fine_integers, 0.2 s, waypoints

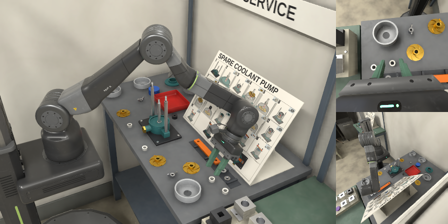R 500 -355 60, -47 0 -88, 0 100 0, 40. Base. Camera -43 -1059 873, 38 74 -55, 89 -46 0
49983,-35480,5999,-38,-26487,-22,3979,0,0,0

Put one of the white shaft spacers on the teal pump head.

50013,-35429,5514,-28,-26534,-21,3979,-4,-5,0
